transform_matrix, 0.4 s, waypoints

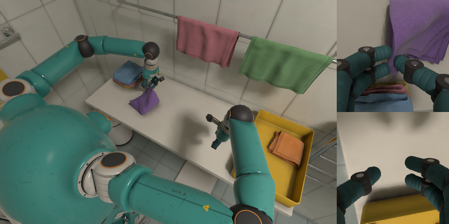R 409 -382 988, 17 19 -97, 98 2 18, 28, tips 0 -23 146, 12 22 147, -12 22 147. L 504 45 965, 3 16 -99, -99 17 0, 1, tips 0 9 144, 12 -9 145, -12 -9 145. Base. Camera -9 -459 1667, 48 37 -79, 58 -81 -2
right matrix: -0.057 0.984 0.168 0.409 0.981 0.024 0.194 -0.382 0.187 0.176 -0.967 0.988; gripper: 0.028; thumb: 0.000 -0.023 0.146; index: 0.012 0.022 0.147; middle: -0.012 0.022 0.147
left matrix: -0.164 -0.986 0.029 0.504 -0.973 0.166 0.162 0.045 -0.165 -0.002 -0.986 0.965; gripper: 0.001; thumb: 0.000 0.009 0.144; index: 0.012 -0.009 0.145; middle: -0.012 -0.009 0.145
base: 0.000 0.000 0.000

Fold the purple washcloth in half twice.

right matrix: -0.057 0.984 0.168 0.409 0.981 0.024 0.195 -0.383 0.187 0.176 -0.966 0.988; middle: -0.012 0.022 0.146
left matrix: -0.161 -0.986 0.040 0.499 -0.958 0.166 0.235 0.018 -0.239 0.000 -0.971 0.977; gripper: 0.000; thumb: 0.000 0.001 0.140; index: 0.012 -0.003 0.143; middle: -0.012 -0.002 0.142
